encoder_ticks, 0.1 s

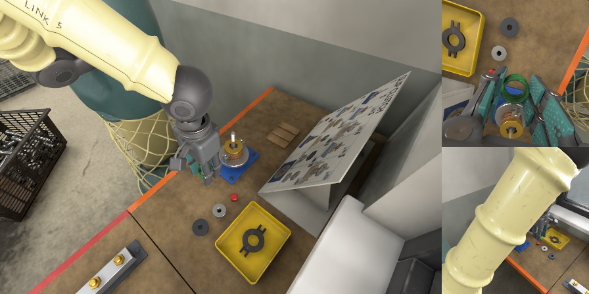R joints 149 15 24 117 -37 -44 -49, 638 -121 158, 0 0 -100, -100 -3 0, 36. Torso joints 609. Base. Camera 874 -261 588, -47 40 -79, 71 70 -7
3741,2223,2324,3382,1623,1543,1493,36,609,0,0,2048

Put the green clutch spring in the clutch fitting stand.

3751,2197,2360,3382,1652,1532,1514,31,609,0,0,2048
